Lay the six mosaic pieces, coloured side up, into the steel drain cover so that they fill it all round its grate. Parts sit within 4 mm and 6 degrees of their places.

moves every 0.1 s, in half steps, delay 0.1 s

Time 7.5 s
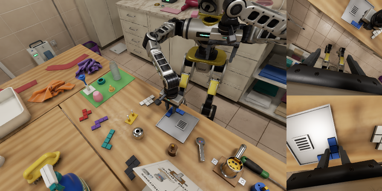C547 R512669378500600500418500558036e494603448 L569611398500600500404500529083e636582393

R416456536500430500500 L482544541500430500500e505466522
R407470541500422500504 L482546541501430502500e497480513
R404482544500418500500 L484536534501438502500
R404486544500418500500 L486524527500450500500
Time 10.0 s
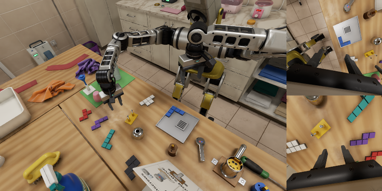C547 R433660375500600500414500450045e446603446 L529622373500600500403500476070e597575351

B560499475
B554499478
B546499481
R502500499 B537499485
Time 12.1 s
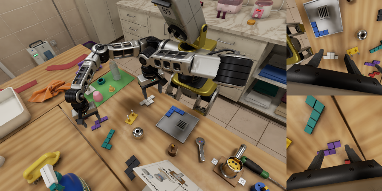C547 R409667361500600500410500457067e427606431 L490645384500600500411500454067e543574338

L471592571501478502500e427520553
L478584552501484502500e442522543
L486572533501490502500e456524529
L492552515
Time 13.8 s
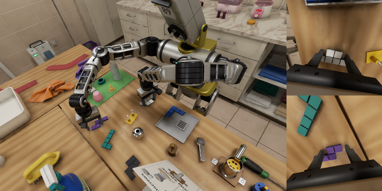C547 R409676362500600500410500457066e426611431 L486676397500600500418500443067e525584349

L500502500
hold
L500498500
L503486497500496500500
L508470488500488500500
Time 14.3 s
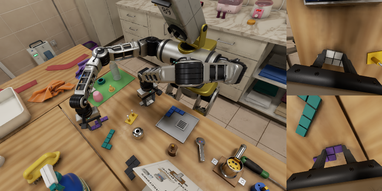C547 R409677362500600500410500457050e426611431 L486677397500600500418500442050e526584349

L525464464500464500500
L542468441500436500500e559450471
L554474424500420500500
L559480420500414500500
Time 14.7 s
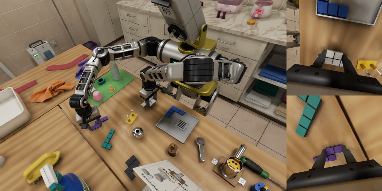C547 R410677361500600500410500457050e426611431 L492670387500600500442500418050e537575343

L559488420500414500500
L557492419499412498500
L557494419499412498500e575466487
L559496420500414500500e575470493
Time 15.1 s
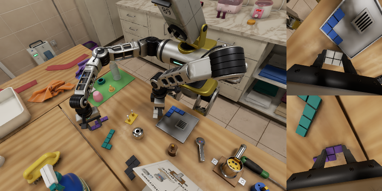C547 R410677361500600500410500457050e426611431 L504667370500600500503500400050e554567338

L557498422500416500500
L554500424499418498500e569498474
L546506436499430498500e563518460
L538510448499446498500e552528459
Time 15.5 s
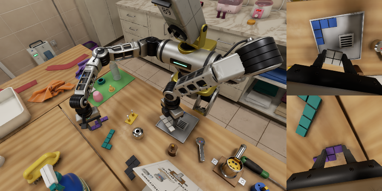C547 R410677361500600500410500457050e426611431 L516667353500600500560500420050e569566332

L523514468499466498500e531524472
L511516485500484500500e512518483
L503510495e501510492
Le500502497
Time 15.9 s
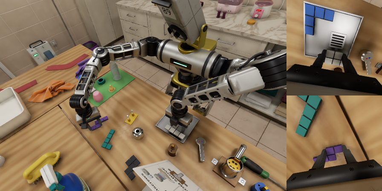C547 R410677361500600500410500457050e426611431 L520670347500600500576500435050e573570327

hold
hold
L500508500e496508495
L501516502e494516489
L501520502500498500500e494520487
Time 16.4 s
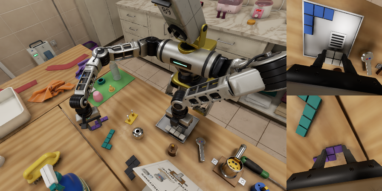C547 R410677361500600500410500457050e426611431 L520671347500600500576500435050e572572326

L501518502e494520487
L500514500e497518487
L500510500e500514490
Le501510494
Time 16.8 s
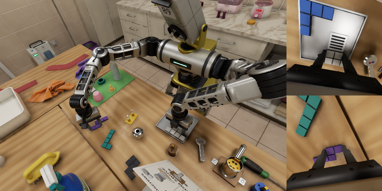C547 R410677361500600500410500457050e426611431 L520675347500600500577500436050e572575323

L500502500
hold
hold
L500502500499500498514
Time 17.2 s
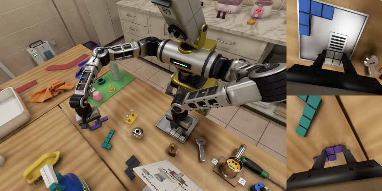C547 R410677361500600500410500457050e426611431 L520675347500600500577500436056e572576323

L500502500499500498507
hold
hold
R498492501 L500490500500502500500e512504495
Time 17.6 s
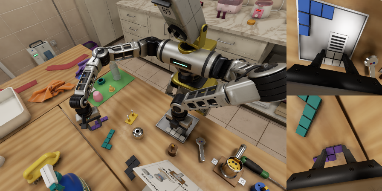C547 R410677361500600500410500457050e426611431 L520675347500600500576499436057e571576323

R498476501 L499472498500504500500e525512490
R510448500500502500500 L494450489501520502500e543520483
R527422501500506500500 L486428470500548500500e550522482
R554418502500516500500 L481418456500572500500e541516490
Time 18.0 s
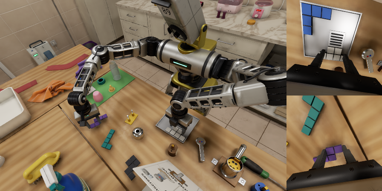C547 R412667362500600500409500458050e427606432 L519665344500600500564500423057e579579320

R588436505500526500500 L478418448500584500500
R614460506500532500500 L477424447500590500500
R624476509502534499500e508466504 L475430445500592500500
R627488509500536497500 L475434445500592500500
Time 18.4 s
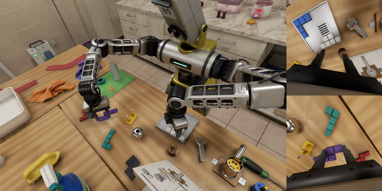C547 R434657362499600500402499479050e428598435 L514649333499600500505500400057e583582319

R629494508500536497500 L474436446499592498500
R629498508502536499500 L474438446499592498500e482502500
R629502508502536499500 L474440444500592500500e478496502
R629506508500536497500 L475440445500592500500e475492505
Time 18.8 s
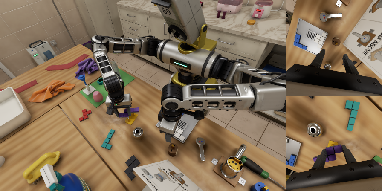C547 R464656364499600500400499509050e431593429 L507633320500600501435500424057e580582318

R627508509500536497500 L475442445498594501500e471496503
R627510509502536499500 L474444446498594501500e466500502
R629512508500536500500 L475446445500594500500e459502503
R626516508500534500500 L475448445500594500500e453500505
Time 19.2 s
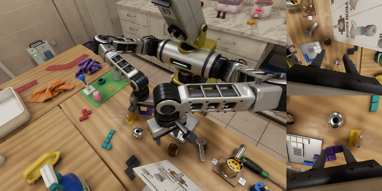C547 R488658365499600500405499531050e441588416 L502623310500600501403500474057e572582319

R624518509500534497500 L475450445498592501500
R623522507500536497500 L474450446498592501500
R619526508499534498500 L475454445497590500500
R604528507500530500500 L478462451497582500500
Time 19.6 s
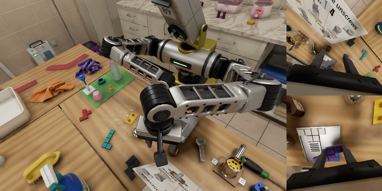C547 R514663366499600500416499554050e456585401 L497612299500600501408500540057e560582322

R583528504500524500500 L481470458498568501500
R557526502500516497500 L486482470500550500500
R528524503500508497500 L490494482499532498500
R508518501499504498500 L494500489497518500500
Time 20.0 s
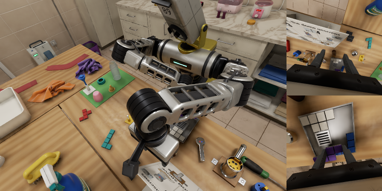C547 R527670367500600500424500564050e467586394 L493608292500600501431500573057e549582327

R502508499
hold
hold
R500508500
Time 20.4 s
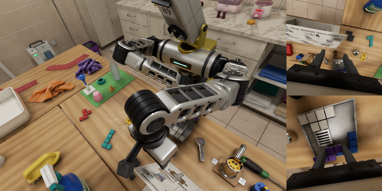C547 R528670367500600500424500565050e467586394 L493608292500600500432500574057e549583327

R500516500
R500520500
R499518498
R500516500
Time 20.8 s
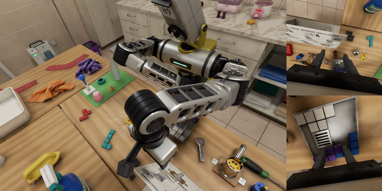C547 R527674366500600500424500565050e468588393 L493608292500600500432500574057e549583327

R500512500
hold
hold
L500502500
hold
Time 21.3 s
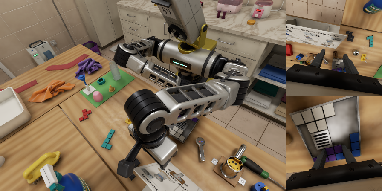C547 R528675367500600500424500565050e468589392 L493608292500600500432500574057e549583327

hold
R500502500500500500514
R500502500500500500507
hold
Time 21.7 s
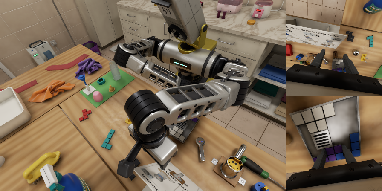C547 R527676367500600500424500565063e468589392 L493608292500600500432500574057e549583327

hold
R500496500 L498500501500500500510
R497482500 L489506509
R490466500500498500510 L478514523
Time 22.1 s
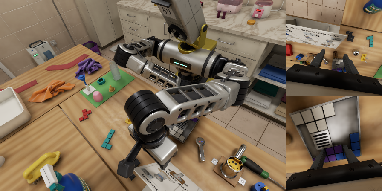C547 R527675367500600500424500565057e468588393 L493608292500600500432500574067e549583327

R461450503500490500500 L463530546
R427442509500482500500 L451546564
R398450512500476500500 L440564568
R385464515500472500500 L432576562
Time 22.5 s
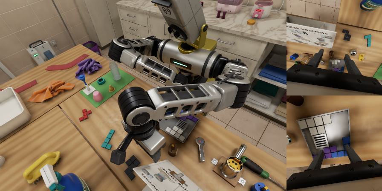C547 R517664368500600500418500558067e455584403 L485616302500600500432500574067e548586326

R378476516501472502500 L428586544
R375482515501472502500e421510586 L426592527
R373486517501470502500e429514590 L435600510
R373490517500470500500e439522589 L448606499
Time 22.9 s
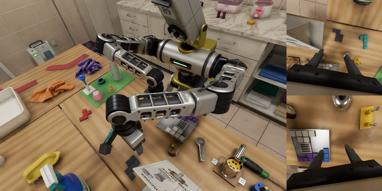C547 R491659372500600500408500539067e437587422 L470635311500600500432500574067e537595329

R375494515500470500500 L469608497
R374496514501470502500 L487606497e497544490
R374498514500470503500 L499590498
R374500514500472503500 L500572500
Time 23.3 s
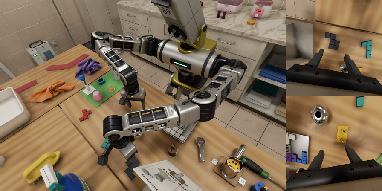C547 R464658376501600500402501518067e428593440 L464658311500600500432500574067e534605328

R373502517501472502500 L500550500
R375504515501470502500 L500530500
R374506514498470501500e490518542 L500512500
R374506514498470501500
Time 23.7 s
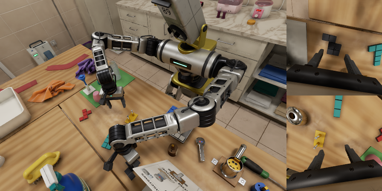C547 R433658380501600500400501494067e425599452 L464667311500600500432500574067e534609327

R374508514500470503500 L502500499
R375512515501470502500
R379516514501470502500
R387518514498472501500
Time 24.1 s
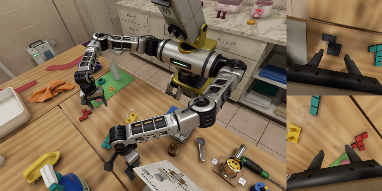C547 R410660384501600500403501475067e424603454 L464667311500600500432500574067e534609327

R404522509498478501500
R427524506500482503500
R457522502500488503500
R480520498
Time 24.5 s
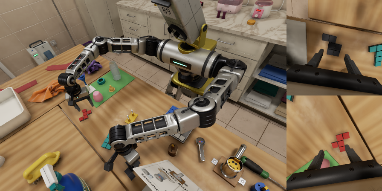C547 R391666387500600500408500460067e423607451 L464667311500600500432500574067e534609327

hold
R500504497
hold
hold
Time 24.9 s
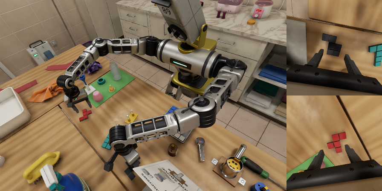C547 R390667386500600500408500460067e423607451 L464667311500600500432500574067e534609327

R500518500500498500500 L500518500
R502536499 L500536500
R502542499 L500542500
R502534499 L502536499
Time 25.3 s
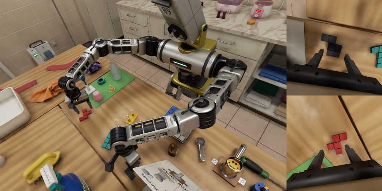C547 R390672386500600500409500459067e423610450 L464672311500600500432500574067e534612327

R500522500 L502524499
R500514500500500500475 L500514500500500500475
R500506500 L500506500
hold
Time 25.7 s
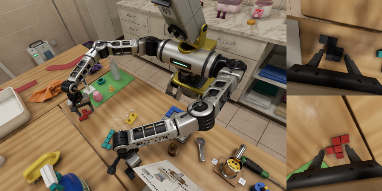C547 R390676386500600500409500459050e423611450 L464677311500600500432500574050e534613327

hold
L500498500
L501484502500498500500
L504466507500492500500
L521450529500470500500
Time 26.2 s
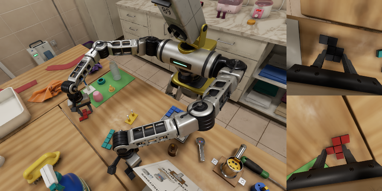C547 R390676386500600500409500459050e423611450 L464675311500600500431500573050e535612326

L543446555500446500500
L559454571500428500500
L564468580503418500500e563448476
Re502492499 L566480583502414499500
